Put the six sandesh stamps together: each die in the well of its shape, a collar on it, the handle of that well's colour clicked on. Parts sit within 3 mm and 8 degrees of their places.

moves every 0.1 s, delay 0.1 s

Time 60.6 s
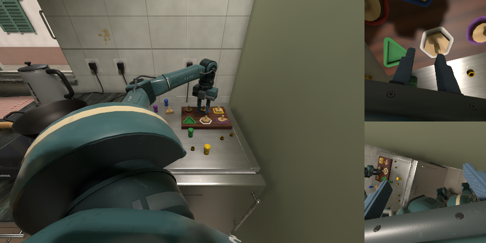C538 R564476199537574556543540419110e537494121 L523597397500600500587500450032e461553356 E560538

L450495523510491495500
L449502523510491495500
L449507524510492496500
L450510524510492497500
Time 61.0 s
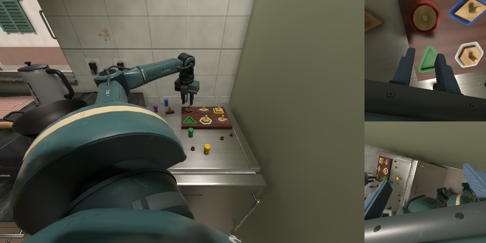C538 R564476199537574556543540419110e537494121 L503594406506599515592500462032e441543351 E560538

L453514523509492497500
L458515521509492497500
L469513517507494498500
L481511511505496499500e494497495
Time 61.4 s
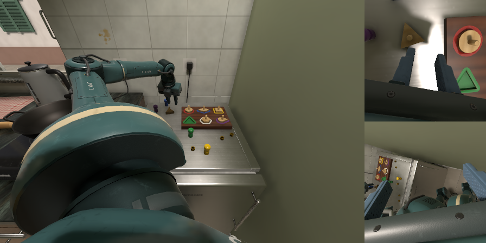C538 R564476199537574556543540419110e538494121 L483599416508595529596500473032e430533344 E560538

L491507506e497502498
hold
hold
hold
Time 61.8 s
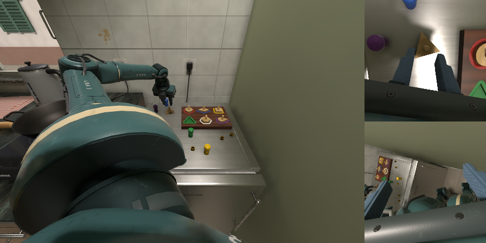C538 R564476199537574556543540419110e537494121 L478602419508594533597500476032e428533343 E560538

hold
hold
L501508502
L502516504
L502521506
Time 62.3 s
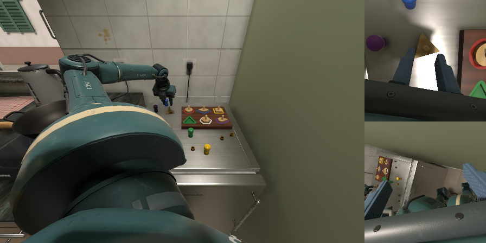C538 R564476199537574556543540419110e537494121 L478603419508594533597500476032e429533343 E560538

L502521507
L502517506
L501512504
L500506502
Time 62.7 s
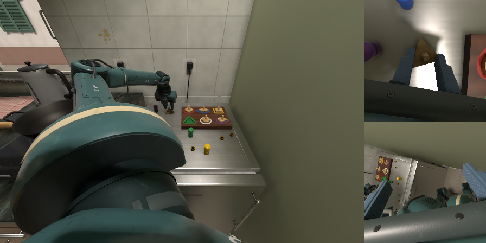C538 R564476199537574556543540419110e537494121 L479612422508594533597500476032e432537346 E560538

hold
hold
L500500500500500500468
hold
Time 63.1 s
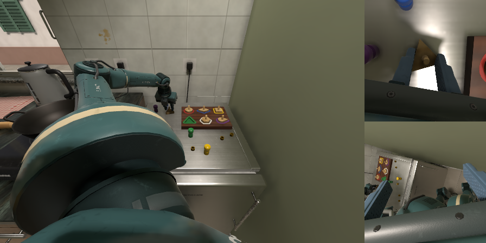C538 R564476199537574556543540419110e537494121 L479613422508594533597500476032e433537346 E560538

hold
hold
hold
hold
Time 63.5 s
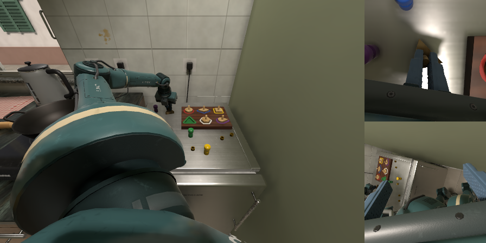C538 R564476199537574556543540419110e537494121 L479613422508594533597500476009e433537346 E560538

L500498499
L502490497
L506482494500501500500
L515476484500504500500
L525475475500506500500
